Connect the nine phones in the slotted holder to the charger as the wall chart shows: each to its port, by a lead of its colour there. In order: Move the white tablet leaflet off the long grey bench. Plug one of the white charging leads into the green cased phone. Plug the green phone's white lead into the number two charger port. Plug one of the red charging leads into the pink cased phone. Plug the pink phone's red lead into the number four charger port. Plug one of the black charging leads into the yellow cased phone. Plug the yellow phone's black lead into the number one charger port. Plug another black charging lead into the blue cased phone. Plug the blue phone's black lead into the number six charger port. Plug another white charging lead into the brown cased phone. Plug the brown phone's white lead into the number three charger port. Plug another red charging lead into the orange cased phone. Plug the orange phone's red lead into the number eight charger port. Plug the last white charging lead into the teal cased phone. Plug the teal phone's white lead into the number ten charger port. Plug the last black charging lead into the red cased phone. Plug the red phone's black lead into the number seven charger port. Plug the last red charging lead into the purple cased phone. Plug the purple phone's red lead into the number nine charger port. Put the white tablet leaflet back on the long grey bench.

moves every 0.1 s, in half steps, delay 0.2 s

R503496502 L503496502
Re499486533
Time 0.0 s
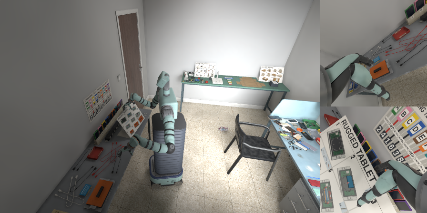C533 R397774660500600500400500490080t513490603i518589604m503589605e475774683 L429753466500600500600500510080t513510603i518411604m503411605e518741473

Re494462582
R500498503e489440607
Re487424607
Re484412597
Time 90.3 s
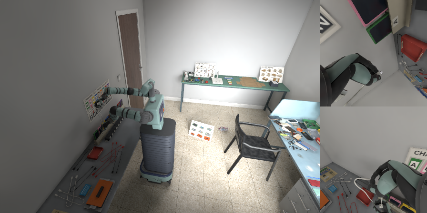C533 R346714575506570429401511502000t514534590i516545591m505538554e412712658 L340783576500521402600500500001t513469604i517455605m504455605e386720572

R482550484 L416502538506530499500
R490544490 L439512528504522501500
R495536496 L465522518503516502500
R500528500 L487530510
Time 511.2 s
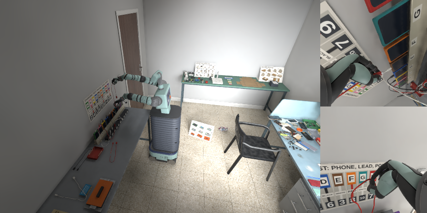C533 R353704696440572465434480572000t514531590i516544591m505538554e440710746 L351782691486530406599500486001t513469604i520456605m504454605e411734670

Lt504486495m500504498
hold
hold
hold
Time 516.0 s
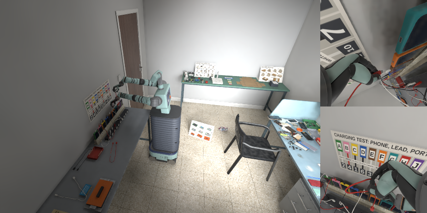C533 R362723677482580443403497526000t514532590i516544591m505538554e435721749 L342782689510545411599507515000t514468604i516454606m504456605e421750689

Lt500484494
L508496496498502499500
L507498498497504498500e490494484
L508500499495506496500
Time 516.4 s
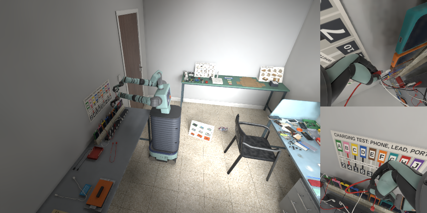C533 R362723677482580443403497526000t514532590i516544591m505538554e435721749 L342782689510544411599507514000t513468604i516455605m504456605e421750688

L511498496495508496500
L515496497495512496500
L519492495492516497500
L523488493494516498500
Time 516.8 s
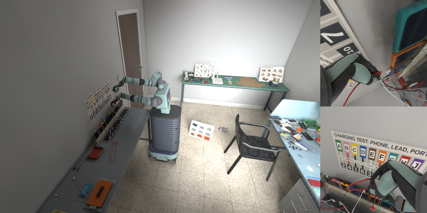C533 R362723677482580443403497526000t514532590i516544591m505538554e435721749 L343783689505541409600505507001t513469604i516455605m504455605e415745679

L526484493496514499500
L525484494496512499500
L521488496498508499500t501482493m500503499e492494471
L512490497500504500500
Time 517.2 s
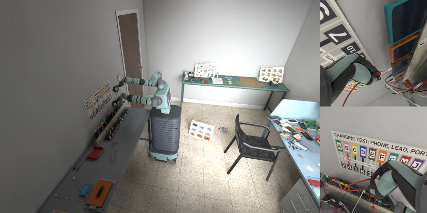C533 R362723677482580443403497526000t514532590i516544591m505538554e435721749 L347781688494536407600504495001t512469604i516455605m504455605e410738668

hold
hold
hold
hold
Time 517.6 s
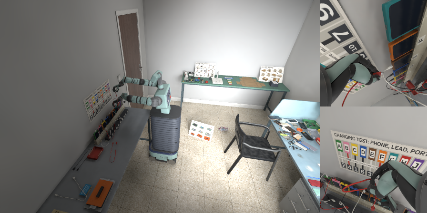C533 R362723677482580443403497526000t514532590i516544591m505538554e435721749 L348780687492537407600504493001t511468604i516455605m504455605e409738665

Lt503483493m500505498
L506496502
hold
hold
